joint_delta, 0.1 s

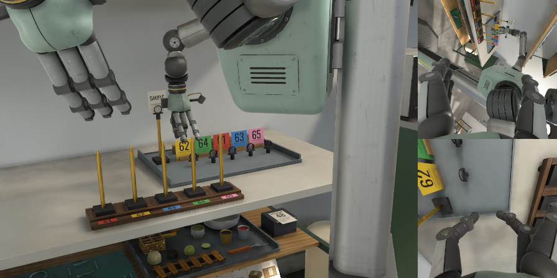R joints 103 69 -125 94 -67 4 -20, 470 -484 149, -1 1 -100, -69 73 1, 32, tips 0 -25 145, 23 103 129, 0 24 147, -23 103 129. L joints 55 142 -61 129 -40 85 -132, 206 366 495, 11 -87 -47, 24 -44 87, 126, tips 0 76 145, 23 -74 147, 0 -74 147, -23 -74 147. Torso joints 896. Base. Camera -89 827 527, 32 -91 -27, -95 -32 -3

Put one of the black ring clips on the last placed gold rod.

R468517503445523505436501t500500500i500500500m500501500r500500500 L500500501500500501500500i500500500m500500500r500500500 B500500500
